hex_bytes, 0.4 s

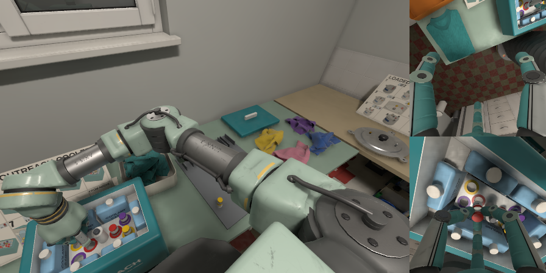R -347 539 184, -7 100 0, 86 6 50, 15, tips 0 -15 145, 13 8 146, -14 8 146. L -602 192 -66, 0 100 0, 79 0 62, 142, tips 0 82 147, 71 -41 147, -71 -41 147. Base. Head -38 41. Camera 733, 0 66 75, 100 0 0

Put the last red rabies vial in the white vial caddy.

80180B816800800800FF7800800800800800800800800800800800800800800800000800800800800800800800800800800800800800800
